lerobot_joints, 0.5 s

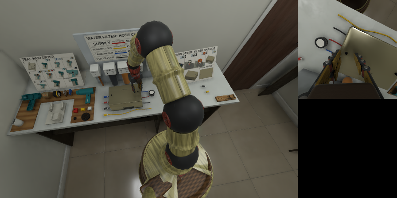R joints 8 21 33 91 0 35 168, 589 -77 154, 0 0 -100, -7 100 0, 40. Torso joints 411. Head -32 59. Camera 37 155 987, 44 -27 -86, -52 -85 0
{"j1.pos": 7.9, "j2.pos": 21.2, "j3.pos": 32.8, "j4.pos": 90.9, "j5.pos": -0.1, "j6.pos": 34.8, "j7.pos": 168.5, "grip.pos": 30, "t1.pos": 411.3, "pan.pos": -31.6, "tilt.pos": 58.9}

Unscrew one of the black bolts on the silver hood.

{"j1.pos": 8.0, "j2.pos": 21.8, "j3.pos": 33.1, "j4.pos": 90.6, "j5.pos": -0.2, "j6.pos": 34.3, "j7.pos": 168.4, "grip.pos": 15, "t1.pos": 411.3, "pan.pos": -31.6, "tilt.pos": 58.9}
